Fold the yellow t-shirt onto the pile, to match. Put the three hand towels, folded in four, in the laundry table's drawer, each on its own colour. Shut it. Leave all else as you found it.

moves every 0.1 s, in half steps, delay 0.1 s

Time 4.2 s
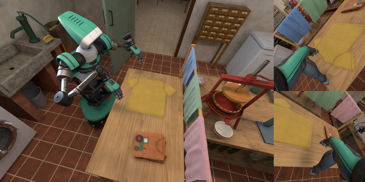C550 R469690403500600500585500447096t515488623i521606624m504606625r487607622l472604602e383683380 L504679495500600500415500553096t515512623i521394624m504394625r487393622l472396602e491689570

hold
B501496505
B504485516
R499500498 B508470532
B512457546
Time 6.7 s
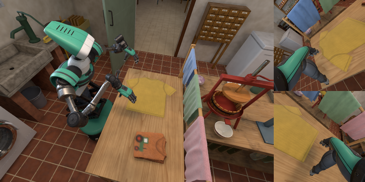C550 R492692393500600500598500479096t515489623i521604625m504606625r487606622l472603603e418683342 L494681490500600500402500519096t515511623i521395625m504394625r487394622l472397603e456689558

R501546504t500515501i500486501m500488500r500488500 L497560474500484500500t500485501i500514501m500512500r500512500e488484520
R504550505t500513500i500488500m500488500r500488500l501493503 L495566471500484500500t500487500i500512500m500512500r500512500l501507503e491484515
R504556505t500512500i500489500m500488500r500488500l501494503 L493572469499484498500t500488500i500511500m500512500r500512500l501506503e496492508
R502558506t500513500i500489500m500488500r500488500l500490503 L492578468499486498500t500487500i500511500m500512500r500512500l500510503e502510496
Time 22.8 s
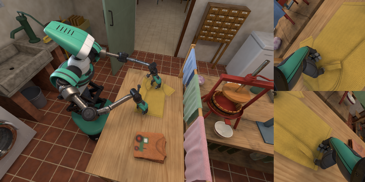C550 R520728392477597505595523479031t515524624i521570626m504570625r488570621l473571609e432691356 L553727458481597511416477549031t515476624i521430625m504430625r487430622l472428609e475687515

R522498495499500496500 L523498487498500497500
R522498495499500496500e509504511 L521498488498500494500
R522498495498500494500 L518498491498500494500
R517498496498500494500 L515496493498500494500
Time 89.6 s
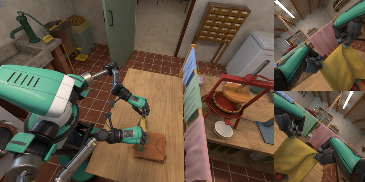C550 R515663311547587510587452511000t522536625i520553626m508550627r487547621l473549609e419637235 L519664342542587475419548532001t513461624i525447626m503445628r487452622l472451610e461662441

R545504489499498496500 L542506489499498496500
R553506486498498494500 L550506488498498494500
R557504485498498491500 L555506489499498493500
R560504485500498490500e520506512 L558504487498498491500
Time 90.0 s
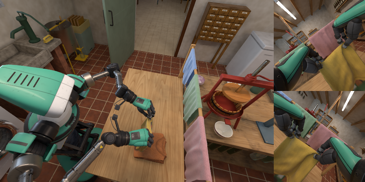C550 R525664309551586510585449512000t522536625i520553627m508550627r487547621l473549609e423639236 L528665339545585475420552531001t513461624i525447626m503445628r487452622l472451610e463664438

R564502484500498490500 L563504486500498490500
R567502482500498490500 L564504484500496490500e516502472
R567506482500498490500 L564506484498496491500e515502470
R567506482500498490500 L564506484497498490500
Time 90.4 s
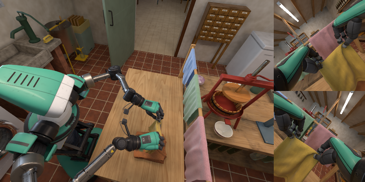C550 R537664306555583510582444514000t522537625i520554627m508550627r487547621l473549609e428641239 L540665337550583476422556530001t513461624i525447626m503444628r487452622l472451610e466665432

R564504484498498491500 L563506486497498490500
R560508485499498493500 L558508487498498491500
R554508488499498493500 L554506488499498493500
R550508488499500493500 L548508490499498493500
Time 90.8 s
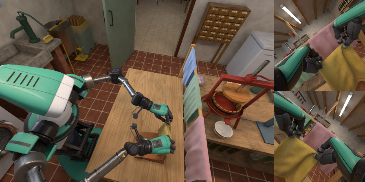C550 R552666302559580511578440516000t522537625i520554627m508550627r487547621l473549609e434643243 L554667333556579475426561528001t513461624i525447626m503444628r487452622l472451610e469666426

R545508489501500494500 L544510491
R542512492501500494500e520510522 L541512493499500496500
R541516493 L540514496499500496500
R540518496499500496500 L542518498499500496500e505504481
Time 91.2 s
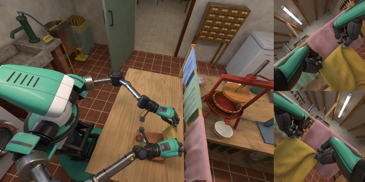C550 R561669300562578511576437516000t522537625i520554627m508550627r487547621l473549609e439646248 L564669331558578475427563527001t513461624i525447626m503444628r487452622l472451610e471668420

R536520497 L537522498499500496500e506504482
R530522496500500497500 L532522498
R523524497500500497500 L522522498500500497500
R516522498 L514520499
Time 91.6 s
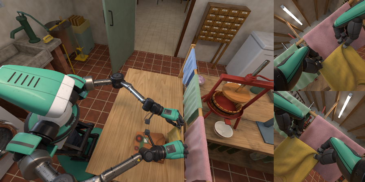C550 R569673300563577511575436516000t522537625i520554627m508550627r487547621l473549609e443649253 L571674331559577475428564527001t513461624i525447626m503444628r487452622l472451610e473669416

R506524498 L506526501
R500526500 L501528502
R496528501 L496528501
R494528499 L494528502
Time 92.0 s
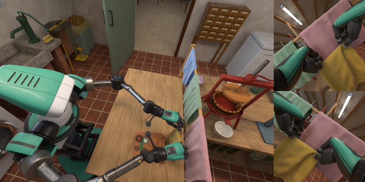C550 R570678300564576511575435516000t522537625i520554627m508550627r487547621l473549609e445654254 L572679331560576476429565527001t513461624i525447626m503444628r487452622l472451610e473672415

R493524501 L491526502
R490520500 L488520502
R484514502 L486516501
R478510502 L481510502
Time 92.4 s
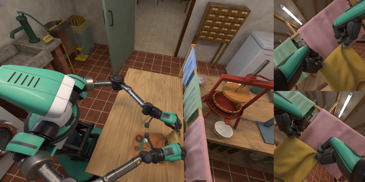C550 R568684300564576511575435516000t522537625i520554627m508550627r487547621l473549609e444658252 L571685331560576476429565527001t513461624i525447626m503444628r487452622l472451610e472675416

R473506501e485504478 L473506504
R471504502e485502478 L468504505
R478502502e492502486 L477502503
Re495502494
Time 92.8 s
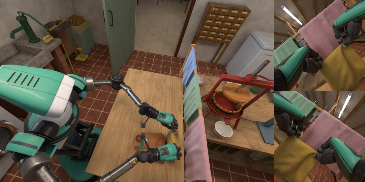C550 R564685300564576511574435516000t522537625i520554627m508550627r487547621l473549609e442659248 L566686331560576475429565527001t513461624i525447626m503444628r487452622l472451610e471677420

hold
hold
hold
hold
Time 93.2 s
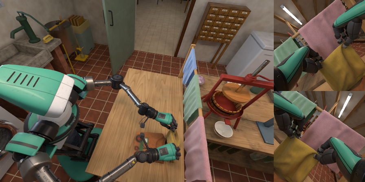C550 R563685300564576511575435516000t522537625i520554627m508550627r487547621l473549609e441660247 L565686331560576476429565527001t513461624i525447626m503444628r487452622l472451610e471677420

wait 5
R496498501 L496498501
R481500502 L481500502
R467502503 L467502503
R460504504 L460504504
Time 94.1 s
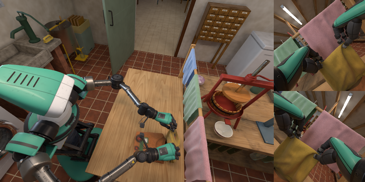C550 R561685301564576511575435516000t522537625i520554627m508550627r487547621l473549609e441660246 L564686332560576476429565527001t513461624i525447626m503444628r487452622l472451610e470677421

R460506504 L461504506e492502525
R463508504 L463508504e492504522
R464510503 L464512503e491506520
R464512503500500500500 L464514503500500500500e491510517
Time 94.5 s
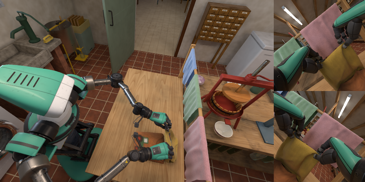C550 R553687302564576511574435516000t522537625i520554627m508550627r487547621l473549609e437662241 L556688333560576475429565527001t513461624i525447626m503444628r487452622l472451610e468679426

R464512503 L465514505e491508517
R464516503 L464514503
R464514503499500498500 L465516505
R464520503e481510482 L465518505499500498500
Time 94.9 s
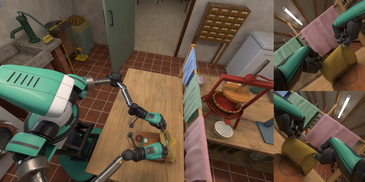C550 R546689302564576511574435516000t522537625i520554627m508550627r487547621l473549609e433664237 L549691333560576475429565527001t513461624i525447626m503444628r487452622l472451610e467680429

R465520505e483508485 L464518503
R467520503502500499500e483510485 L464520503
R467520503 L464522503
R466522502 L465522505502500499500
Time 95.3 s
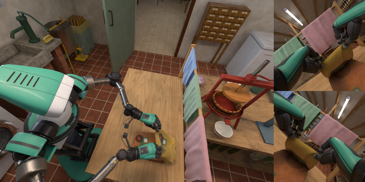C550 R539693303565575511574434516000t522537625i520554627m508550627r487547621l473549609e429666234 L541695334561575475430566526001t513461624i525447626m503444628r487452622l472451610e464683433

R467520503499500498500 L467520503
R467522503 L466522502
R465522505 L467522503499500498500
R466526502499500498500 L467524503
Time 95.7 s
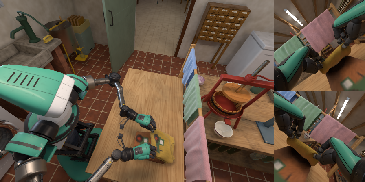C550 R532698304566575511573434516000t522537625i520554627m508550627r487547621l473549609e426670231 L535699334562575475430566527001t513461624i525447626m503444628r487452622l472451610e462686435

R467526503500500497500 L467526503500500497500e490508513
R467528503500500497500 L467528503
R467528503 L470526504500500497500
R468528502500500497500e487512493 L470528504
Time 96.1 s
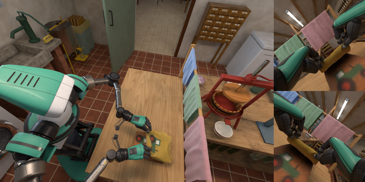C550 R525703304567574510572433516000t522537625i520554627m508550627r487547621l473549609e423674229 L528704335563574475431568527001t513461624i525447626m503444628r487452622l472451610e460689438

R471528502 L471528505499500498500
R473526504 L473524504
R474524503 L473524504
R474522503 L474522503502500499500
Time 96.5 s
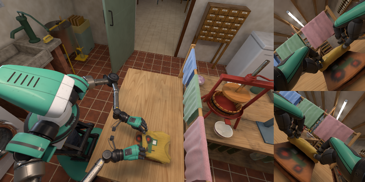C550 R520709305568573511571432516000t522537625i520554627m508550627r487547621l473549609e420677227 L522710336564573475432569526001t513461624i525447626m503444628r487452622l472451610e457692439

R476522502 L474522503
R476520502 L476520502
R476520502 L477520503
R477518503 L478518502
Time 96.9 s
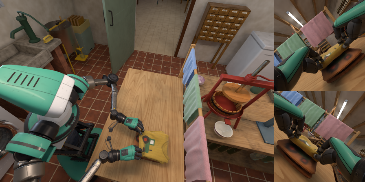C550 R514714305568573511571432516000t522537625i520554627m508550627r487547621l473549609e418679226 L517715336564573475433569527001t513461624i525447626m503444628r487452622l472451610e456695440

R481516502 L478518502
R484512502 L483514501
R487510500 L487512503
hold
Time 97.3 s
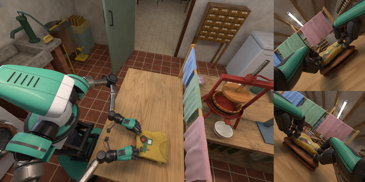C550 R511717306568573511571431516000t522537625i520554627m508550627r487547621l473549609e416681226 L513718337564572475433569527001t513461624i525446626m503444628r487452622l472451610e454697441

R497504500 L496504501
hold
L500504500
Le503494500
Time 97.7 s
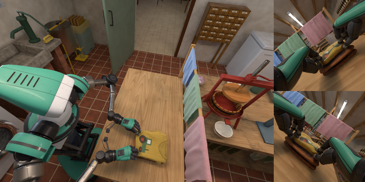C550 R510718306568573511571431516000t522537625i520554627m508550627r487547621l473549609e415681226 L512719337565572475433569527001t513461624i525446626m503444628r487452622l472451610e454697441

hold
hold
hold
R497502500 L496504501
R493504501 L493506501
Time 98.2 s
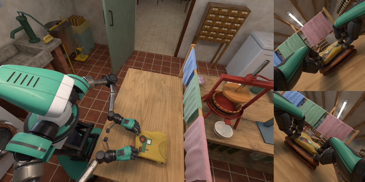C550 R509718306568573511571431516000t522537625i520554627m508550627r487547621l473549609e415681226 L512719337565572475433569526001t513461624i525446626m503444628r487452622l472451610e454696441

R490504500 L490506500
R488504502 L488508502
R490504500 L488508502
R493506501 L490508500
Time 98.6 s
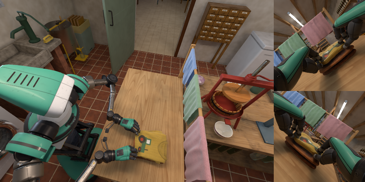C550 R508718306568573511571431516000t522537625i520554627m508550627r487547621l473549609e414682225 L510719337565572475433569526001t513461624i525446626m503444628r487452622l472451610e454697441

hold
R497504500
hold
R500504500
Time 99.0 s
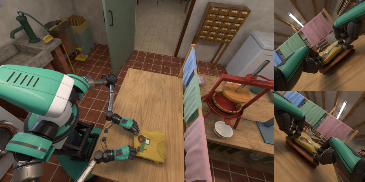C550 R507718306568572511571431516000t522537625i520554627m508550627r487547621l473549609e414682225 L509719337565572475433569526001t513461624i525446626m503444628r487452622l472451610e453697442

Rt497532485i499479491l499501500 L498506501t505469486i495519492
Rt496522491i500488495m496495496r500506501l499505501 Lt504480492i496511495m501507495r500495500l499494501
R497502500t493501498i501506500m497509499r500513501l498514501 L497504502t503502498i498495499m501492499r499485501l498485501
R494500499t493485500i500516499m498517499r500523501l499522501 L497504502t503518500i501486499m501488498r499477500l500479500
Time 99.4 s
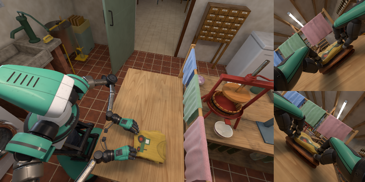C550 R507718306568573511571431516001t522537625i521555627m506552627r487550622l472551610e414682225 L509719337565572475433569527001t513460624i521444627m503442628r487450622l471448610e453697442

R493500501t493482500i500516499m499520498r500518500l500518500 L494502502t502521500i499485499m501488498r500481500
R493496501t495481500i500516498m499516498r501509499l501509499e500494500 L493498501t500523502i499485499m500488498r501490499l501492499
R491498502t496484500i500506499m499507499r500505499l501506499e499492498 L490500500t500521501i500494499m500494499r501496499l501494499
R484496502t499496500l501504499e495494497 L484496500t500505501m500498500
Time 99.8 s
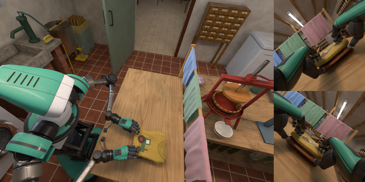C550 R505718306568573511571432516038t515520624i521573625m504573625r488569622l472571610e413681225 L507719338564573475432569527037t515480624i520427625m504428625r487429622l472429610e453697442

R475496504t501502500i500498500m500499501 L476496502t500498500i501501500
R467496503t502505500 L467496503t500494500r500499500
R464494506499500498500 L463494504
R467496503 L467496503
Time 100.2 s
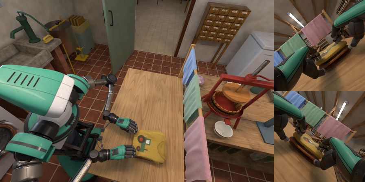C550 R501717307568573511571432516038t515520624i521572625m504573625r487572622l472575609e411681224 L503719338564573475432569527038t515481624i521427625m504427625r487428621l472426609e452698443

R474494500 L477494503
R488488494501506507500 L490488503502500506500e505488503
R497478490500510513500 L498478507504500512500e510478503
R502464483501512514500 L503466510506500513500e511470507
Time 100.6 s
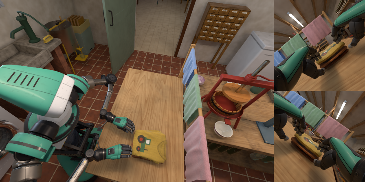C550 R496715307566574509573433514036t515521624i521572625m504572625r487573622l472575609e409680223 L498717339562574476431567527036t516479624i521427625m504428625r487427621l472426609e451697444

R500454477501512514500 L504456515504498515500
R499444473500512516500 L505444516504498515500
R500440472500512516500 L505438519506500513500
R503438469500514516500e496458495 L507436522506500513500
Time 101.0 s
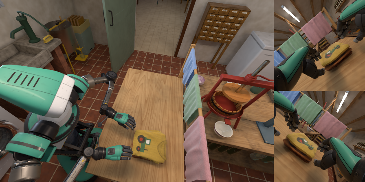C550 R495706302558581504581441508036t515521624i521572625m504572625r487573622l472575609e408675222 L499707342555581479424559529036t516479624i521427625m504428625r487427621l472426609e453691445

R502438470501514514500 L507438522506498513500
R502440470501512514500 L508442519507498515500
R502448473501512517500 L505448516507498515500
R503456478500512516500 L504456515504500515500e506466501
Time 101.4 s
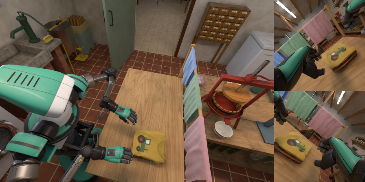C550 R495694295550587500587450500036t515521624i521572625m504572625r487573622l472575609e407668221 L500696346546587483419549530036t516479624i521427625m504428625r487427621l472426609e455683447

R502466486501512514500 L503466510503500513500e506470498
R502480493500508510500 L502480506503500507500
hold
hold
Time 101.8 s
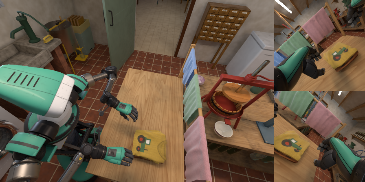C550 R496688293542591497591458493036t515521624i521572625m504572625r487573622l472575609e409663222 L500690348540591485415542532036t516479624i521427625m504428625r487427621l472426609e456678447

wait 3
L500500500
hold
hold
R497496500 L500494500
R496484501e498504501 L500482500e499506493
R497468500500500497500e497500502 L498466501e494502489
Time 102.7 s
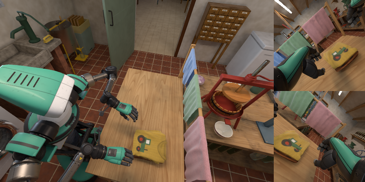C550 R496688292542591497591458493036t515521624i521572625m504572625r487573622l472575609e409663222 L500690348540591485415542532036t516479624i521427625m504428625r487427621l472426609e456678447

R497454500e497492505 L497454500e488494489
R497446500e496486508 L497448500499500498500e487486487
R497448500e497482510 L497450500e487480487
R498456501e496478508 L498456501e487476490
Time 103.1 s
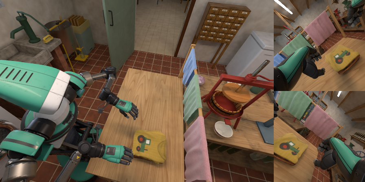C550 R495679292543590497590457493036t515521624i521572625m504572625r487573622l472575609e408662223 L500681348540590485415543532036t516479624i521427625m504428625r487427621l472426609e454677444

R500462500e493474508 L500462500e487474493
R500462500e493474508 L500462500e487472493
R500462500e493474508 L500462500e487472493
R500462500e493474508 L500462500e485472494
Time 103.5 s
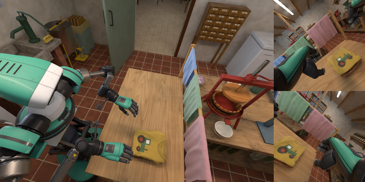C550 R495671293543590497590457493036t515521624i521572625m504572625r487573622l472575609e407657224 L500672348540590485415543531036t516479624i521427625m504428625r487427621l472426609e452672443

R500462500e493472508 L500462500e487470493
R500460500e495474509 L500458500e488470492
R500460500e496474508 L500458500e488472492
R500462500e495474509 L500464500e488472492
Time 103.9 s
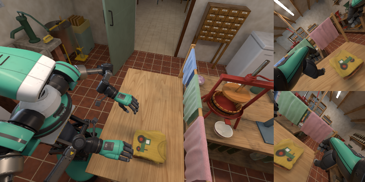C550 R495663292543590497590457493036t515521624i521572625m504572625r487573622l472575609e406652226 L500664348540590485415543531036t516479624i521427625m504428625r487427621l472426609e449666441

R500462500e495476509 L501464502e488474492
R500464500e496478511 L501464502e488474492
R501464502e496480511 L500464500e488476489
R503464500e497484512 L502462499501500502500e489478486
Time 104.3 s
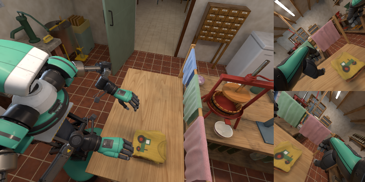C550 R495655293543590497590457493036t515521624i521572625m504572625r487573622l472575609e405647228 L500656348540590485415543531036t516479624i521427625m504428625r487427621l472426609e447660440

R502468499e496486514 L502466499e486480486
R502480499e494494512 L500480500e484490487
R500494500498500501500e499508511 L500494500e487506490
Re503514507
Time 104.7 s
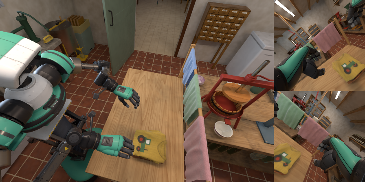C550 R495648292543590497590457493036t515521624i521572625m504572625r487573622l472575609e404644230 L500650348540591485415542532036t516479624i521427625m504428625r487427621l472426609e444656437

hold
hold
hold
hold
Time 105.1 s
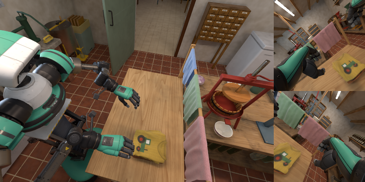C550 R496649292542591496590458494036t515521624i521572625m504572625r487573622l472575609e405646231 L501650348540591485415542532036t516479624i521427625m504428625r487427621l472426609e443658436

B506499497
B515498493
B524497489
R512504496501500502500 B527497487
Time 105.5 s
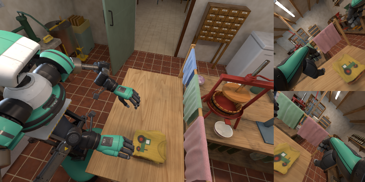C550 R496648291543590496590457493036t515521624i521572625m504572625r487573622l472575609e406645230 L502649346540590485416543532036t516479624i521427625m504428625r487427621l472426609e447658435

B526497487
B520498490
B510499495
hold
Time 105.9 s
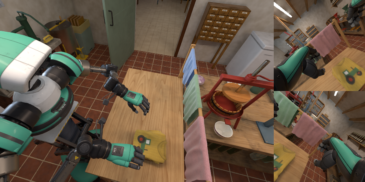C550 R507649283541591495590458490036t515521624i521572625m504572625r487573622l472575609e412645226 L514651338539591484416542535036t516479624i521427625m504428625r487427621l472426609e459658429

hold
hold
hold
hold
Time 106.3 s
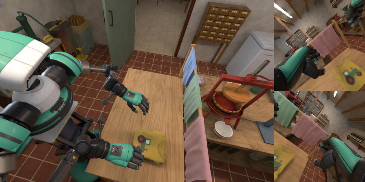C550 R505648283542590495590457489036t515521624i521572625m504572625r487573622l472575609e412645226 L512649339539591484417543535036t516479624i521427625m504428625r487427621l472426609e460658429

hold
hold
hold
hold
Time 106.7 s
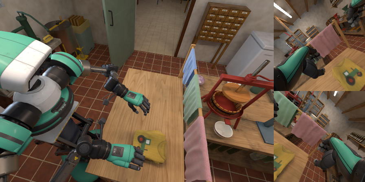C550 R506649283542591495590458489036t515521624i521572625m504572625r487573622l472575609e412645226 L513650338539591484417542535036t516479624i521427625m504428625r487427621l472426609e460658429

hold
R517488499502500499500t500494500i500506500m500506500r500506500l500506500 L517486496499498498500t499506500i500494500m500494500r500494500l500494500
R530472499502498496500t500493500i500507500m500507500r500507500l500507500 L532472495498498497500t499507500i500493500m500493500r500493500l500493500
R543458499 L546458494496498498500
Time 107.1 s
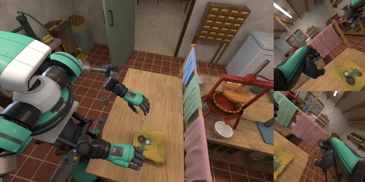C550 R507648283542591495590458489038t515520624i521573625m504573625r487574622l472576609e413645226 L514649338539590484417543535038t515480624i521426625m504426625r487426621l472424609e461657429

R548452500502498496500 L553452493496498498500
R554448500502498496500 L562444491496498495500
R558446499501498494500 L565442489496498495500
R563444498501500494500 L567442488495496497500
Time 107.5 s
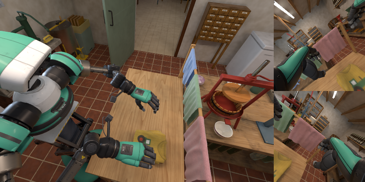C550 R515640283544590497589456490049t515515624i521579625m504579625r487579622l472581609e420643230 L523641337541590482417544533050t515485624i521421625m504421625r487420621l472419609e465654423

R564448500502500493500 L570444488
R563452498502498493500 L570450488496496495500
R562458497 L568456489496498495500
R559470494502498496500e529478523 L565468489496498495500
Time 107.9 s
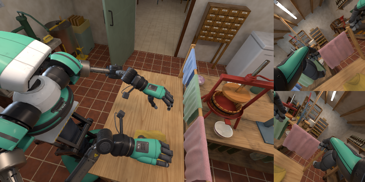C550 R530628283547588498588453491050t515514624i521579625m504579625r487579622l472582609e429639236 L539628334543588481417547530050t515486624i521421625m504421625r487420621l472419609e471647415

R558482492503498495500 L562480488496498495500
R557492488 L558494487
R557500488 L558502487498498497500e508482475
R556506486 L559506484
